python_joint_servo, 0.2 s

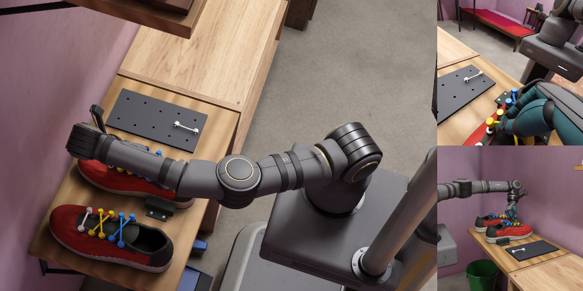R joints -45 87 -87 48 55 113 169, 518 72 97, 21 -40 -89, -97 -22 -13, 0, tips 13 34 105, 14 43 105, 6 37 54. Torso joints 459. Base. Camera 217 901 1515, 7 -54 -84, -95 -30 11
arm.servo_j([-0.792, 1.522, -1.520, 0.838, 0.962, 1.972, 2.944])
arm.gripper.move(0.000)
arm.move_thumb(0.013, 0.034, 0.105)
arm.move_index(0.014, 0.043, 0.105)
arm.move_middle(0.006, 0.037, 0.054)
torso.move(0.459)
base.move(0.000, 0.000, 0.000)

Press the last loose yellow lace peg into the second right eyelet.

arm.servo_j([-0.954, 1.500, -1.548, 1.111, 0.970, 1.796, 2.833])
arm.move_thumb(0.014, 0.044, 0.102)
arm.move_index(0.016, 0.033, 0.102)
arm.move_middle(0.005, 0.037, 0.055)
